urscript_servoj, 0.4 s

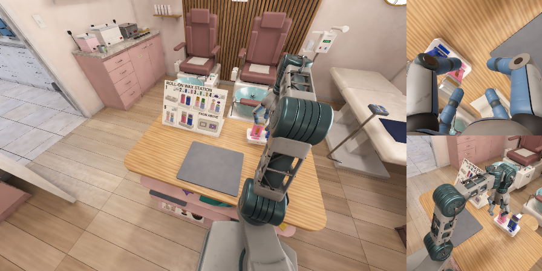R joints -23 24 13 81 2 85 -98, 598 55 1104, 0 0 -100, -9 100 0, 68, tips 0 -43 157, 43 0 157, 0 44 157, -42 0 157. Torso joints 595. Base. Camera 15 188 1566, 64 21 -74, 31 -95 0
servoj([-0.3990, 0.4165, 0.2354, 1.4181, 0.0276, 1.4853, -1.7077])
rq_move(147)
set_thumb([0.000, -0.043, 0.157])
set_index([0.043, 0.000, 0.157])
set_middle([0.000, 0.044, 0.157])
set_ring([-0.042, 0.000, 0.157])
set_torso([0.595])
set_base([0.000, 0.000, 0.0000])

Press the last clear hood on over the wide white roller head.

halt
